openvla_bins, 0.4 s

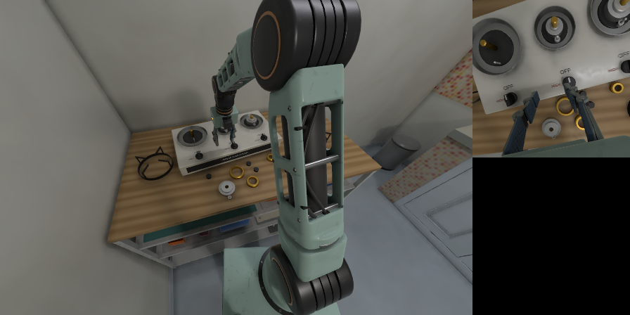R -56 -84 742, -6 52 85, 93 -27 24, 62. Camera 1513, 0 -66 -75

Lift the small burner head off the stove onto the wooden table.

123 67 173 128 135 135 114
